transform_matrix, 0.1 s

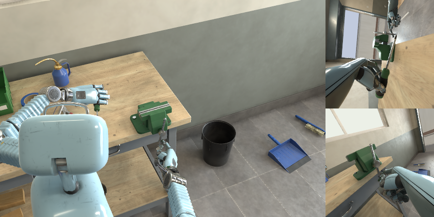R 401 386 -22, -59 66 -46, 76 64 -7, 0, tips 34 119 86, 30 169 126, 6 63 69, -10 58 63, -22 57 56. L 242 676 113, 19 65 -73, -96 28 0, 25, tips 16 -70 128, 26 -111 128, 7 -111 128, -11 -105 122, -28 -108 106. Camera 43 -554 1116, 30 69 -66, 92 -40 -1
right matrix: -0.253 0.764 -0.594 0.401 0.395 0.642 0.657 0.386 0.883 -0.068 -0.464 -0.022; gripper: 0.000; thumb: 0.034 0.119 0.086; index: 0.030 0.169 0.126; middle: 0.006 0.063 0.069; ring: -0.010 0.058 0.063; little: -0.022 0.057 0.056
left matrix: -0.206 -0.959 0.194 0.242 -0.703 0.283 0.652 0.676 -0.681 -0.002 -0.733 0.113; gripper: 0.025; thumb: 0.016 -0.070 0.128; index: 0.026 -0.111 0.128; middle: 0.007 -0.111 0.128; ring: -0.011 -0.105 0.122; little: -0.028 -0.108 0.106

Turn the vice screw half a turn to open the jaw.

right matrix: -0.250 0.758 -0.602 0.378 0.398 0.647 0.650 0.386 0.883 -0.078 -0.464 -0.017; thumb: 0.034 0.119 0.085; index: 0.029 0.162 0.129; middle: 0.006 0.063 0.068; little: -0.021 0.057 0.056
left matrix: -0.205 -0.960 0.193 0.241 -0.704 0.282 0.652 0.676 -0.680 -0.002 -0.733 0.113; gripper: 0.010; thumb: 0.018 -0.088 0.122; index: 0.024 -0.097 0.125; middle: 0.007 -0.103 0.126; ring: -0.011 -0.106 0.122
